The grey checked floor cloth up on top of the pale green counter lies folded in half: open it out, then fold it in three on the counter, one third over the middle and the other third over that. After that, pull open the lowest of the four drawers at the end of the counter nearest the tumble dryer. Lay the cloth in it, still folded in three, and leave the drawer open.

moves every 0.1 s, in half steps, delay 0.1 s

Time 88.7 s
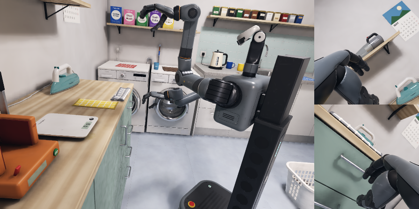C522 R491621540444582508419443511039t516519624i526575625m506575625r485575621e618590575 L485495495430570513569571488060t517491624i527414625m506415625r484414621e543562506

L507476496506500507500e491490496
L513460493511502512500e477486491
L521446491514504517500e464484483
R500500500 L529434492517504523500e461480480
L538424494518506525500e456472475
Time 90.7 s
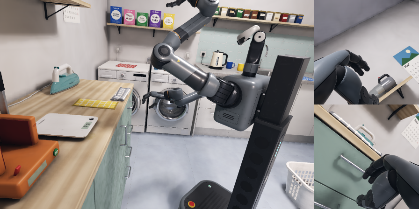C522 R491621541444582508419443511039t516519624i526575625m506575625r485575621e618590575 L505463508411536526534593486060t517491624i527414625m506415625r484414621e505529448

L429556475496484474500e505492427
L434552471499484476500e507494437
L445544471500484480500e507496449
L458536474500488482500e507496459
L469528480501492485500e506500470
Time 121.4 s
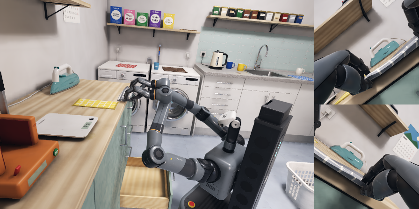C522 R465597543427568507433426507002t516539624i524558626m506558626r487548621e591633545 L464598498427568506568573494003t518456623i525435624m506438626r487444621e506641423

R525478503 L524474499
R531476501 L528474498
R533476501 L533476499
R537480502 L537480500
R544486505499500496500 L543484501499498496500
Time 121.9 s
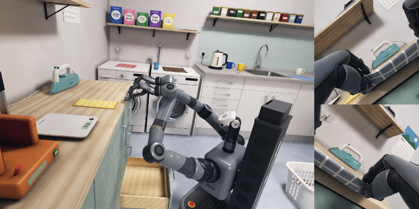C522 R473591543427568507432427507002t516540624i524557626m506558626r487548621e596630549 L472592498427568506568573494001t518455623i525435624m506439626r487445620e506638427

R546496506500500492500 L546494502501498494500e507482515
R546504506500500490500 L546504504500500492500
R543516509499500488500 L542518505499500488500e510482500
R539530512497500486500 L541530507499500486500e520468479
R530526508497500488500 L529526504497500488500e521470475
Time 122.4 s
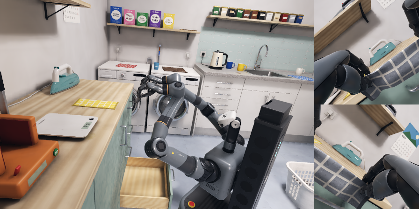C522 R485593544433574507427432508002t516540624i524557626m506558626r487548621e603629557 L484594500433574506574567494001t518455623i525435624m506439626r487445620e508633430

L513512501e512486487
R502502502 Le503496497
hold
L500500498
hold
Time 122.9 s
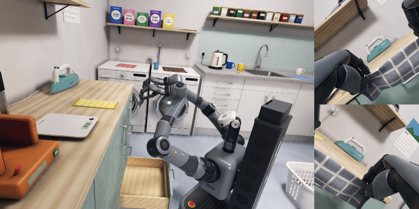C522 R487595545436576506424435508002t516540624i524557626m506558626r487548621e606630561 L487596500436576505576565493001t518455623i525435624m506439626r487445620e511629427

hold
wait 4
R504544507501500494500 L501544506501500494500e499506488
R505586515499500488500 L505588513499500488500e495516477
R502606520497500486500 L504606518499500484500e493520479
R506606517499500486500 L505602515499498484500
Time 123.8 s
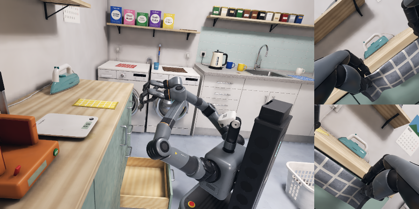C522 R488604546439579506421439508002t516540624i524557626m506558626r487548621e608633565 L487606501439579505579561493001t518455623i525435624m506439626r487445620e511631424

R508604517499500484500 L507602513499498484500
R506606517499500484500e516534527 L505602515499500484500
R504606518499500484500e518532525 L505602515499500486500
R503606516499500486500e513536524 L505602513499500486500
R503608514497500486500e509540521 L502606510499500486500
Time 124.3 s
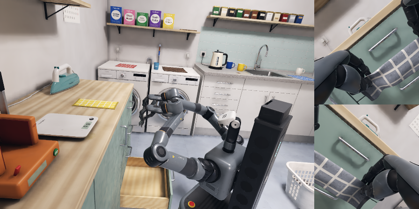C522 R490633551450587505414450509002t516540624i524557626m506558626r487548621e612644573 L489634506450587504586550493001t518455623i525435624m506439626r487445620e508638421

R500610510497500486500e506540517 L500608508499500486500
R500610508499500486500e503538514 L499608506499500486500
R500610508499500488500e501540512 L499606506499500486500
R498612509499500488500e500542510 L499608506499500488500
R498612509499500488500e500542508 L498608509499500488500
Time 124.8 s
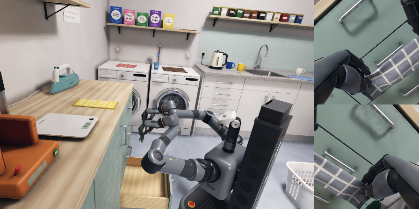C522 R490662553461592504409461510002t516540624i524557626m506558626r487548621e613654578 L489664508461592503592539493001t518455623i525435624m506439626r487445620e506645418

R500610508497500488500e499540506 L500608508499500488500
R500612508497500488500 L500608508499500488500
R498610509499500488500 L497608507499502488500e491530504
R497606507499500488500 L497606505499502488500e493526504
R497598505498500492500 L499598504500500490500
